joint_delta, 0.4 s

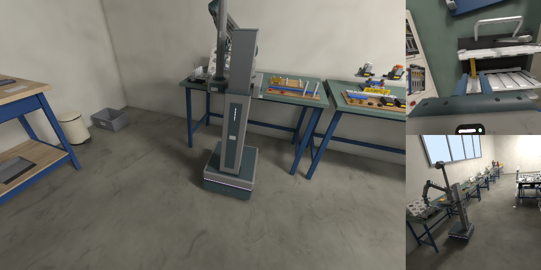R joints -67 47 -47 113 52 44 83, 461 240 122, 0 1 -100, -100 9 0, 27. Torso joints 610. Base. Camera -1295 -133 569, 78 26 -57, 31 -95 0

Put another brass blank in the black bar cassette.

R519426422512419560473500 T499 B500500500
